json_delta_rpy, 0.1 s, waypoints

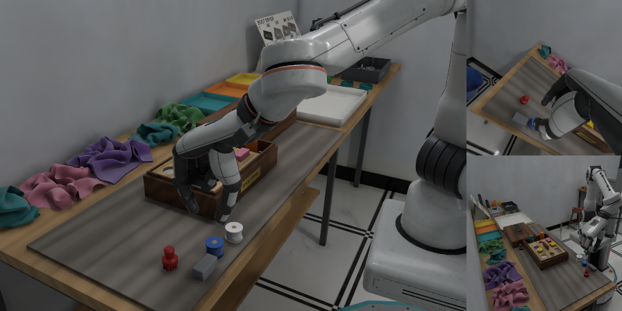R 449 376 136, 1 -1 -100, 100 -7 1, 19, tips 21 39 177, 22 95 178, 9 62 105, -14 57 93, -30 55 84. Camera 150 904 536, 38 -81 -44, -90 -43 1

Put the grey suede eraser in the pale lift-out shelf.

{"arm": {"position": {"x": -4.3, "y": 20.1, "z": -27.8}, "rotation": {"roll": 0.5, "pitch": 0.3, "yaw": -1.0}, "thumb": {"thumb_x": -0.2, "thumb_y": 0.5, "thumb_z": 0.1}, "index": {"index_x": -0.2, "index_y": -0.6, "index_z": -0.1}, "middle": {"middle_x": -0.2, "middle_y": -0.3, "middle_z": 0.1}, "little": {"little_x": 0.5, "little_y": 0.3, "little_z": -0.6}}}
